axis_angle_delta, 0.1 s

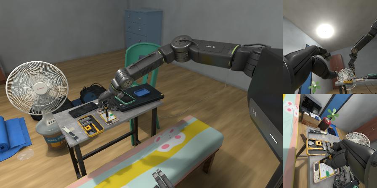R 680 -272 98, 1 -5 -100, 100 6 1, 5, tips 14 30 104, 20 48 105, 4 48 104, -8 36 46, -19 35 42. L 398 83 110, 53 -82 -19, -42 -7 -90, 41, tips 12 -13 105, 20 -66 106, 5 -66 105, -8 -34 55, -18 -33 50. Camera 416 414 602, 11 -86 -50, -99 -12 0

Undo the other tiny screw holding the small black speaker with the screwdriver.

right position: 0.0 -0.1 -0.2; rotation: 0.00 -0.02 1.00 22.5; gripper: 0.0; thumb: 0.1 1.8 -0.7; index: -0.2 -1.0 -0.4; middle: 0.0 -0.9 -0.4; ring: 0.0 -0.1 0.1; little: 0.0 0.0 0.0
left position: 0.0 0.0 0.0; rotation: 0.84 0.45 0.29 0.1; thumb: 0.0 0.0 0.0; ring: 0.0 0.0 0.0; little: 0.0 0.0 -0.1
